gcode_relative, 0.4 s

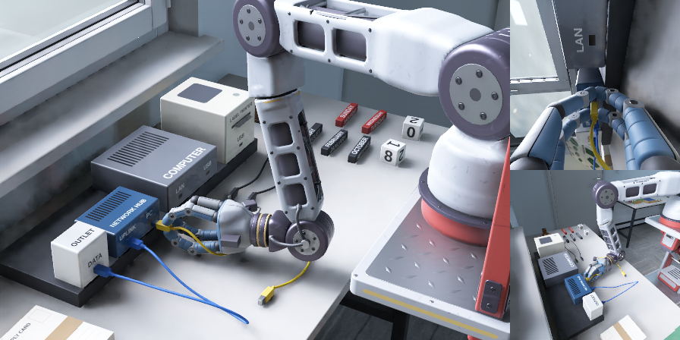R 742 -38 791, 96 26 -8, -8 -1 -100, 0, tips 18 -3 146, 18 6 146, -18 9 145, -18 -12 145. Base. Camera 11 1011 1661, 41 -76 -51, -87 -49 2

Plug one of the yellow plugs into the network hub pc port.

G91 G1 X2.7 Y0.1 Z-1.3
